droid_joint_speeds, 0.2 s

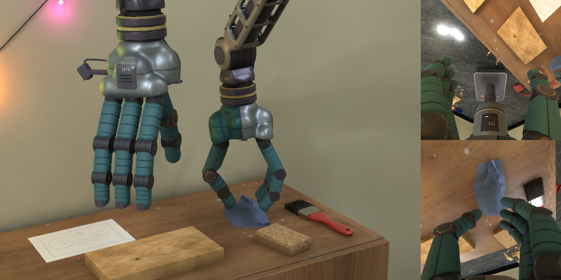R joints -14 59 -54 89 33 46 117, 693 -434 66, -6 -2 -100, -93 -35 6, 50, tips 0 -40 232, 37 38 234, 0 38 234, -37 38 234. L joints -26 47 -12 79 -12 60 114, 757 -7 273, 0 0 -100, 0 -100 0, 202, tips 0 120 232, 37 -117 234, 0 -117 234, -37 -117 234. Torso joints 134. Camera 294 1078 677, 29 -91 -29, -95 -30 -3

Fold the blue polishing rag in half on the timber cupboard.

[0.11, -0.01, 0.16, -0.17, -0.01, -0.02, -0.27, 0.76, 0.000, 0.000, 0.000, 0.000, 0.000, 0.000, 0.000, 0.000, 0.000, 0.000, 0.000, 0.000, 0.00, 0.00, 0.00, 0.00, 0.00, 0.00, 0.00, 0.00, 0.000, 0.000, 0.000, 0.000, 0.000, 0.000, 0.000, 0.000, 0.000, 0.000, 0.000, 0.000, 0.000]
